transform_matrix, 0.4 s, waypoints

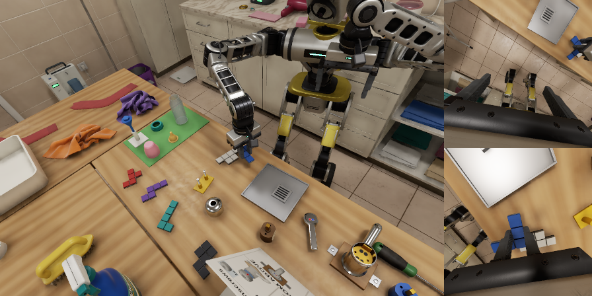R 527 -140 58, 0 0 -100, 86 -51 0, 24. L 389 107 288, 0 0 -100, 0 -100 0, 110. Base. Camera 1025 112 714, -55 -39 -74, -45 88 -13
right matrix: 0.513 0.858 -0.001 0.527 0.858 -0.513 0.003 -0.140 0.002 -0.002 -1.000 0.058; gripper: 0.024
left matrix: 1.000 0.000 0.002 0.389 0.000 -1.000 0.000 0.107 0.002 0.000 -1.000 0.288; gripper: 0.110
base: 0.000 0.000 0.000

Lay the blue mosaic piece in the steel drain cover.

right matrix: 0.951 0.310 0.000 0.541 0.310 -0.951 0.003 -0.091 0.001 -0.003 -1.000 0.057; gripper: 0.014
left matrix: 1.000 0.000 0.001 0.389 0.000 -1.000 0.000 0.107 0.001 0.000 -1.000 0.288
